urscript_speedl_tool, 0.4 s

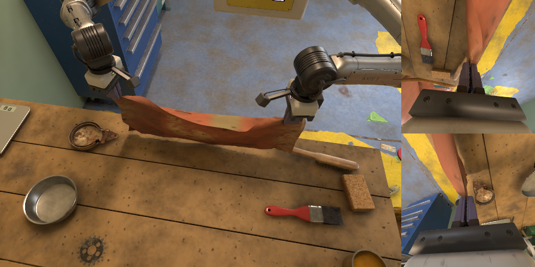R -255 577 528, 0 100 0, -35 0 -94, 2. L 240 577 434, 0 100 0, 2 0 100, 2. Camera 802, -1 83 56, 100 1 0

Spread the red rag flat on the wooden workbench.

speedl(in_tool([0.000, 0.000, 0.000, 0.00, 0.00, 0.00]), a=5) # right
rq_move(255) # right
speedl(in_tool([0.000, 0.000, 0.000, 0.00, 0.00, 0.00]), a=5) # left
rq_move(241) # left
